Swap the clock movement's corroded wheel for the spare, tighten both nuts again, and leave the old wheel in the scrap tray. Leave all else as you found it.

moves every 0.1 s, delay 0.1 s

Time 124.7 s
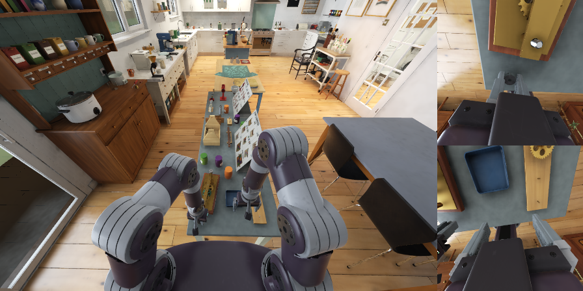C544 R531684325500600500600500500094e534558310 L473709319500600500599500484025e470583311

L500502499
hold
L500501500
L500501500
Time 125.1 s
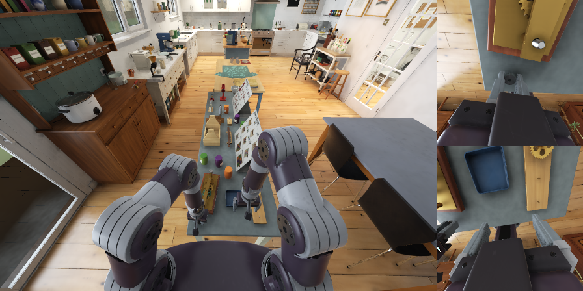C544 R531684325500600500600500500094e534558310 L473710319500600500599500484025e470584311

L500502499
hold
L499501499
L500501499
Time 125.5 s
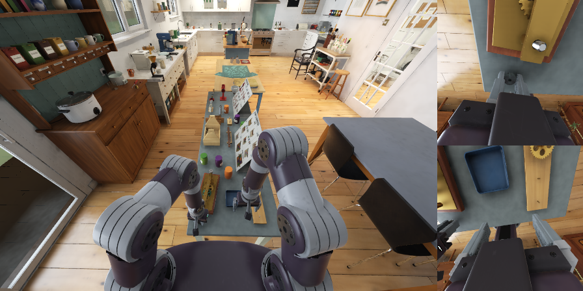C544 R531684325500600500600500500094e534558310 L473711319500600500599500484025e470585311

L500502499
hold
L500501499
hold
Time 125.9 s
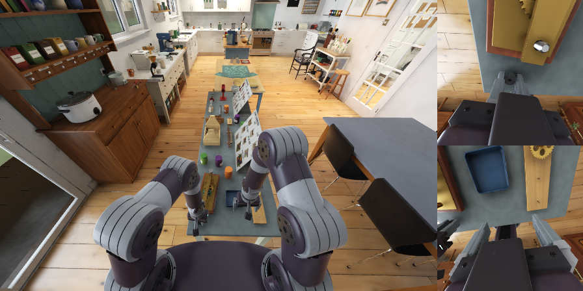C544 R531684325500600500600500500094e534558310 L473712319500600500599500484025e470586311

hold
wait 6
L500499499500500500515
L500499499500500500511
hold
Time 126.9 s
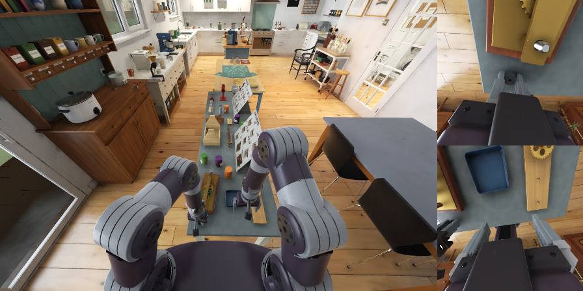C544 R531684325500600500600500500094e534558310 L473712319500600500599500484025e470586311

hold
hold
hold
L499494499
L499487499500501500500
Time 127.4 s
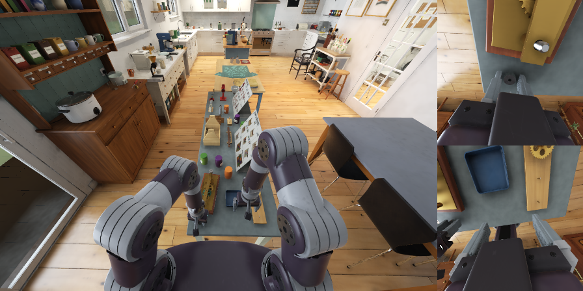C544 R531684325500600500600500500094e534558310 L473712319500600500599500484036e470586311

L500479500500503500500
L500473500500504500500
L500470500500506500500
L501471500500508500500
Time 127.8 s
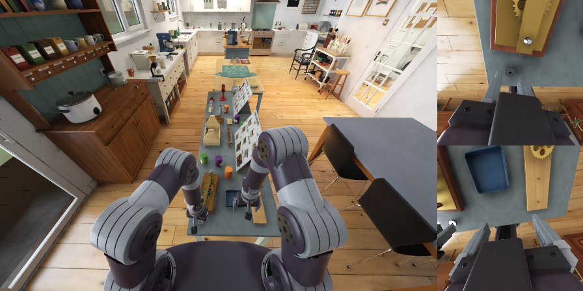C544 R531684325500600500600500500094e534558310 L473704319500600500598500480036e470578311

L501472504500511500500
L501475508500513501500
L501482508499512501500
L502487507499510500500
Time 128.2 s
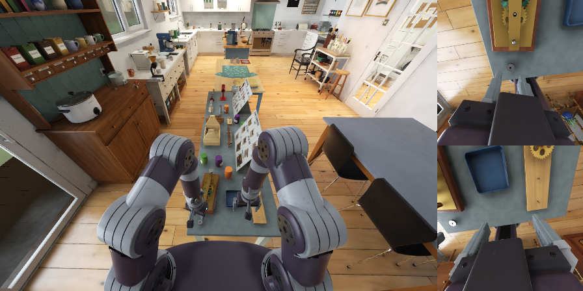C544 R531684325500600500600500500094e534558310 L473691322500600500593501464036e470566312

L502490506500508500500
L502490507500508500500
L501491506500509500500
L501493506500509500500
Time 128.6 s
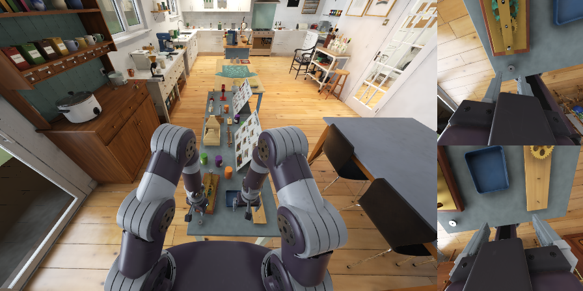C545 R531684325500600500600500500094e534558310 L474687324499600500588500452036e471561315

L502493508500510500500
L503493509499510499500
L503494511499512499500
L503495515500515499500
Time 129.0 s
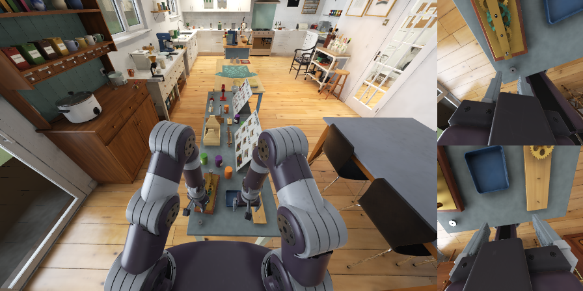C544 R531684325500600500600500500094e534558310 L475684328499600500580500440036e471559315

L503497517500517500500
L504497519500517500500
L504497520500517500500
L504498521501517500500
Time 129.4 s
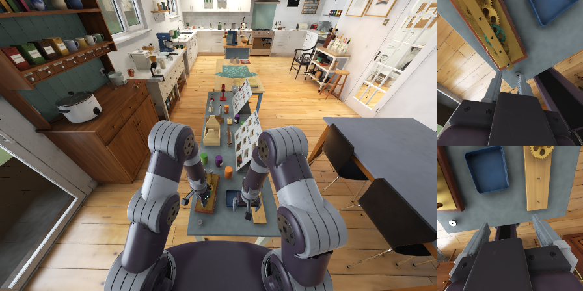C544 R531684325500600500600500500094e534558310 L476683336500600500563500423036e470559316

L504498522501517500504
L504498523501516500500
L504498523500516500497
L504498523500517500500
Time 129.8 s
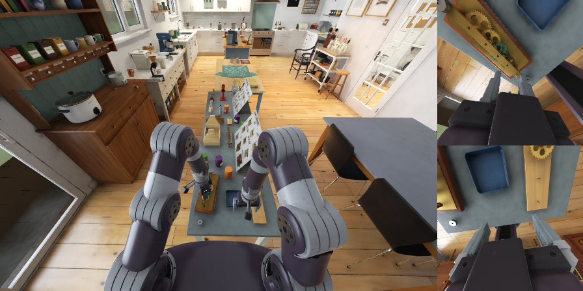C545 R531684325500600500600500500094e534558310 L478683346500600500543500409040e470561318

L505499523501517500500
L505499523501517500500
L504499522500517500500
L504499522501516500500
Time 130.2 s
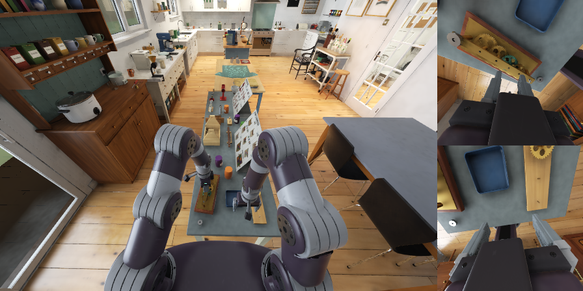C545 R531684325500600500600500500094e534558310 L480682356499600500518500402037e470565321

L504500522501516500505
L504500521500517500500
L504499520500517500496
L503500519501517500500
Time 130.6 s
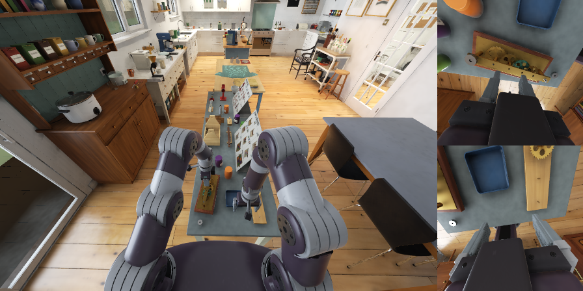C545 R531684325500600500600500500094e534558310 L482683365499600499493499400042e470570324

L503501519501517499500
L503501519501517499500
L503502519501516500500
L504502519501516500500
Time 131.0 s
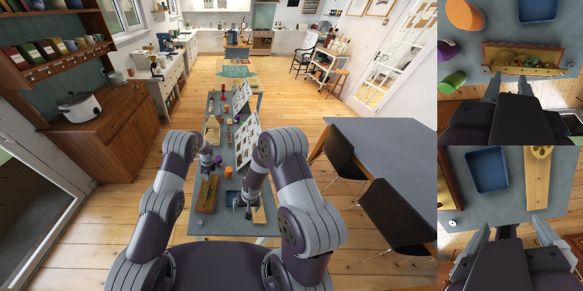C545 R531684325500600500600500500094e534558309 L483683374500600500468500405038e470575327

L504503518500517500504
L504503518500517500500
L503503518501516500497
L503503516501514500500
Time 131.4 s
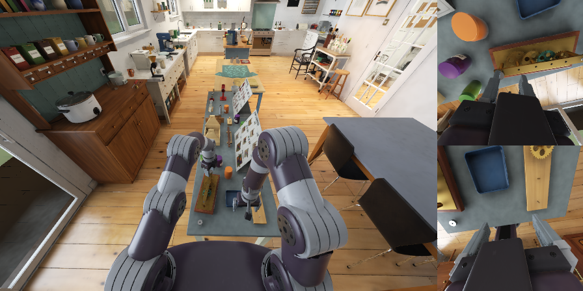C545 R531684325500600500600500500094e534558309 L485685382500600499446499416042e471582330

L502503512501511500500
L501501508501508499500
L501500504501505499500
L500500501500502500500
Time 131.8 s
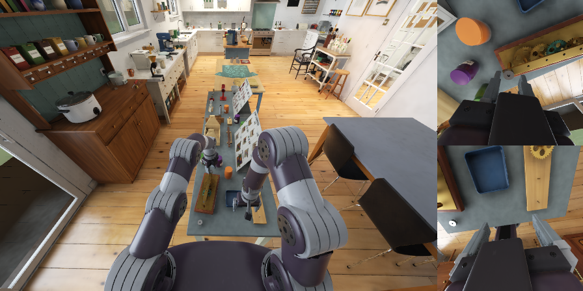C545 R531684325500600500600500500094e534558309 L486686387500600500434500425039e471588332

hold
hold
hold
L500504499501500500503
L500509499500500500495
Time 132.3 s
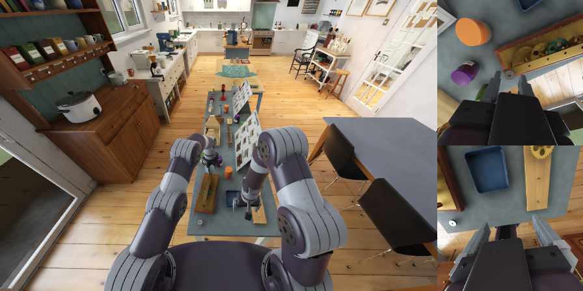C545 R531684325500600500600500500094e534558309 L486686388500600500433500425039e471589333

L500512500500500500500
L499511500
L499507500
hold
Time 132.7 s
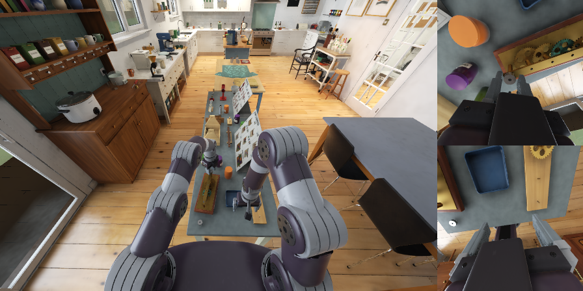C545 R531684325500600500600500500094e534558309 L486691388500600500433500425034e471592334

L500499499
hold
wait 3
L500499498500500500486
hold
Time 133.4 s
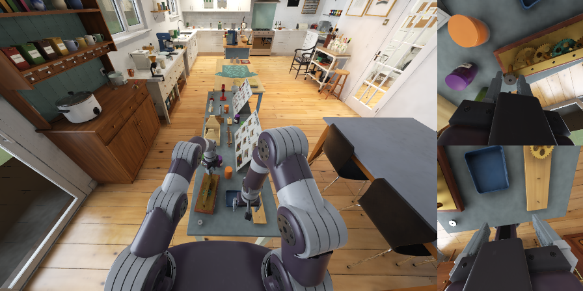C545 R531684325500600500600500500094e534558309 L486691388500600500433500425034e471593334

hold
hold
hold
L500499499500496500500
L500499499500491500500
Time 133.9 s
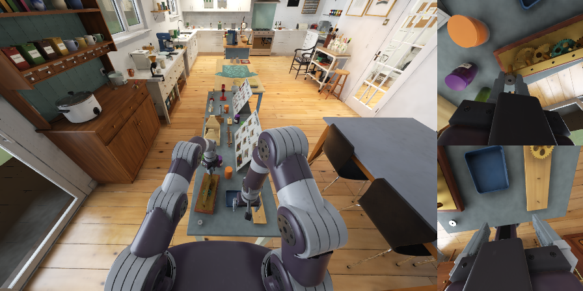C545 R531684325500600500600500500094e534558309 L486691388500600500434500425025e471592334

L500499499500481500500
L500499499500471500500
L500499499500458500500
L500499499500449500500
